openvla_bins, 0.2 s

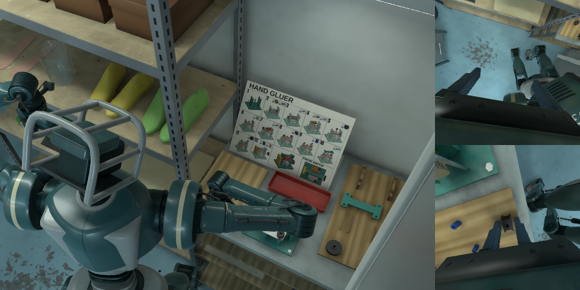R 11 249 1570, 2 62 79, -55 66 -51, 29. L -492 -19 1289, 2 62 78, 88 36 -31, 110. Base. Camera 1421, -2 -62 -79

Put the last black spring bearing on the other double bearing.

128 128 128 128 128 128 55 128 128 128 128 128 128 255 128 128 128
